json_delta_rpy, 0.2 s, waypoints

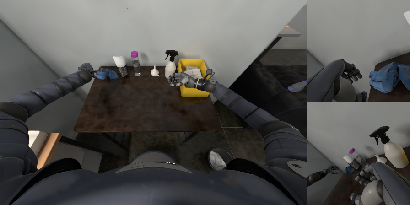R 556 -102 850, -22 95 -21, 97 23 0, 32, tips 15 24 124, 21 71 126, 4 70 125, -13 71 122, -27 73 109. L 705 448 782, 41 20 -89, -79 -41 -45, 33, tips 15 -23 124, 21 -71 126, 4 -71 125, -13 -72 122, -28 -74 109. Base. Head 0 57. Camera 120 0 1300, 54 0 -84, 0 -100 0

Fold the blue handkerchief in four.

{"right": {"position": {"x": 0.2, "y": -0.3, "z": 0.0}, "thumb": {"thumb_x": 0.1, "thumb_y": 0.1, "thumb_z": 0.0}, "index": {"index_x": 0.0, "index_y": -0.4, "index_z": -0.8}, "middle": {"middle_x": 0.0, "middle_y": 0.1, "middle_z": 0.0}, "ring": {"ring_x": 0.0, "ring_y": 0.1, "ring_z": 0.0}, "little": {"little_x": 0.1, "little_y": 0.2, "little_z": 0.0}}, "left": {"position": {"x": 5.6, "y": -16.6, "z": 1.4}, "rotation": {"roll": -1.6, "pitch": 2.5, "yaw": -2.5}, "thumb": {"thumb_x": 0.3, "thumb_y": -0.6, "thumb_z": 0.0}, "index": {"index_x": 0.0, "index_y": 0.4, "index_z": 0.0}, "middle": {"middle_x": 0.0, "middle_y": -0.1, "middle_z": 0.0}, "ring": {"ring_x": 0.0, "ring_y": -0.1, "ring_z": 0.0}, "little": {"little_x": 0.1, "little_y": -0.2, "little_z": 0.0}}}
